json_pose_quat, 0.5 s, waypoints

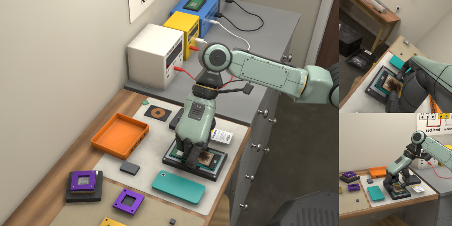R 554 171 17, 0 0 -100, 26 97 0, 22, tips 23 27 129, 23 84 131, 8 52 78, -13 50 69. Base. Camera 495 897 835, 13 -73 -68, -98 -18 0
{"arm": {"position": [0.554, 0.171, 0.017], "rotation": [0.000, 0.131, 0.991, -0.002], "gripper": 0.022, "thumb": [0.023, 0.027, 0.129], "index": [0.023, 0.084, 0.131], "middle": [0.008, 0.052, 0.078], "ring": [-0.013, 0.050, 0.069]}, "base": [0.000, 0.000, 0.000]}

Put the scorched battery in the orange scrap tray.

{"arm": {"position": [0.554, 0.171, 0.027], "rotation": [0.000, 0.131, 0.991, -0.001], "gripper": 0.008, "thumb": [0.024, 0.040, 0.124], "index": [0.025, 0.070, 0.125], "middle": [0.008, 0.053, 0.076], "ring": [-0.014, 0.052, 0.068]}}
